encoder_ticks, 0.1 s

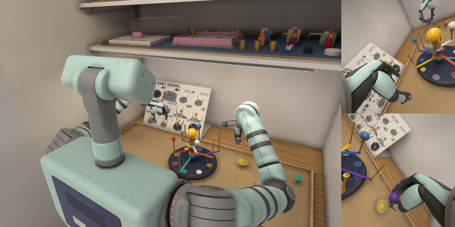R joints 55 33 -22 94 78 -111 58, 573 -151 173, -4 0 -100, 95 31 -4, 18, tips 12 22 104, 21 52 106, 5 54 105. L joints 47 51 -14 98 102 -101 40, 531 236 196, -9 -15 -99, -87 50 0, 32, tips 13 -9 105, 13 -69 105, 5 -36 63. Torso joints 300. Base. Camera -220 -345 737, 72 50 -48, 54 -84 -6
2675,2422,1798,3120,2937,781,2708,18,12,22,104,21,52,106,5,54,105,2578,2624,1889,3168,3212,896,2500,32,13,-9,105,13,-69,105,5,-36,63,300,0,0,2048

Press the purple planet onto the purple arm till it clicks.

2746,2378,1771,3053,2939,771,2721,3,15,41,98,18,41,102,5,47,102,2578,2624,1889,3168,3212,896,2500,32,13,-9,105,13,-70,105,5,-36,63,300,0,0,2048
